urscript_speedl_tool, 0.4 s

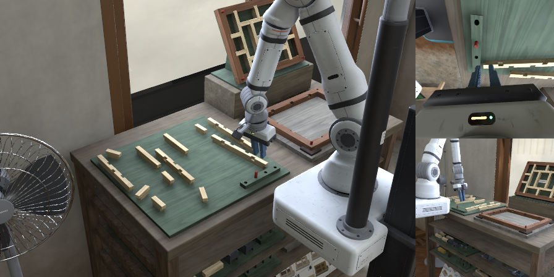R 182 898 1306, 16 97 17, -75 1 66, 18. Camera 996, 1 54 84, 100 -1 0

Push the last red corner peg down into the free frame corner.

speedl(in_tool([0.090, -0.042, 0.020, 0.08, -0.06, 0.33]), a=5)
rq_move(214)
